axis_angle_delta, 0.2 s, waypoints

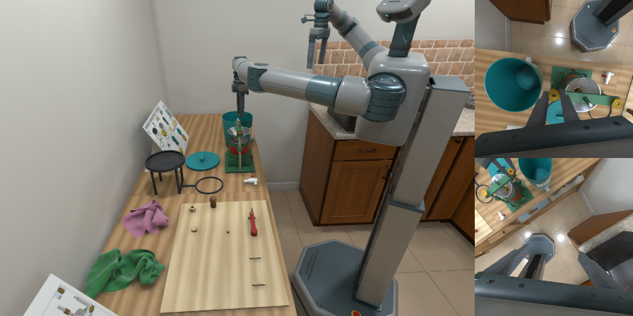R 396 -274 514, 0 0 -100, -19 -98 0, 128. L 722 -79 262, 0 0 -100, -72 70 0, 28. Base. Camera 93 1114 771, 41 -76 -51, -88 -47 -1

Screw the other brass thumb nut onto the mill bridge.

right position: 0.0 0.0 0.0; rotation: -0.99 -0.12 0.12 0.1
left position: -0.1 0.2 0.0; gripper: 0.0
base: 0.0 0.0 0.0
